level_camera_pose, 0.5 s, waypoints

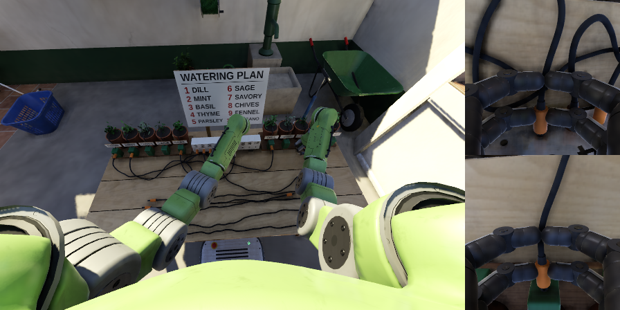R 394 719 467, 5 100 -3, -100 5 -4, 0, tips 19 -8 131, 18 7 130, -18 11 129, -18 -11 129. L -53 721 439, -31 95 -3, -95 -31 -7, 0, tips 19 8 131, 18 -6 131, -18 -12 129, -18 10 129. Base. Camera 762, 0 85 53, 100 0 0
R599680367505600497400505496000t500500500i500500500m500500500r500500500 L487680360469595497405469493000t500500500i500500500m500500500r500500500 B500500500

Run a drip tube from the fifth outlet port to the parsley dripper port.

Rt500520483i500471474m500473478r500529478 L487680361469595497405469493000t500480483i500529474m500527479r500473479
